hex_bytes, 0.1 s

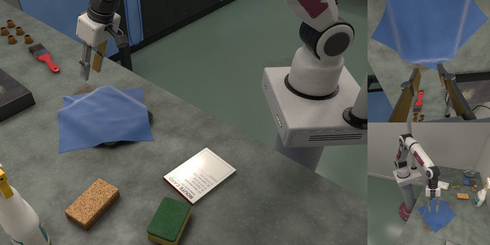R -266 532 826, -33 94 12, -49 -6 -87, 40. Camera 1523, -1 67 75, 100 1 0

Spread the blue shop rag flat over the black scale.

800800800800800800B93
